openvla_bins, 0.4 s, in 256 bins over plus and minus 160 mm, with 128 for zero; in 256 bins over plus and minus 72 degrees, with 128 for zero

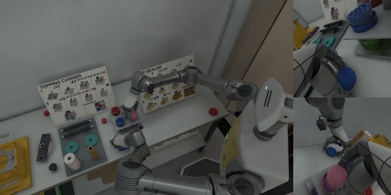R -89 98 1250, 0 60 80, -58 65 -49, 55, tips 12 11 134, 26 82 135, 7 83 135, -10 44 67. L -152 294 1256, 0 58 81, 96 22 -16, 65, tips 12 -10 134, 26 -91 135, 7 -92 135, -11 -44 71. Base. Camera 1203, -1 -59 -81

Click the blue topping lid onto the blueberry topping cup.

128 133 136 128 128 128 98 128 128 128 128 128 128 128 128 128 128 128 128 128 128 128 128 128 128 109 129 124 128 128 135 128 128 134 128 128 128 128 128 128 128
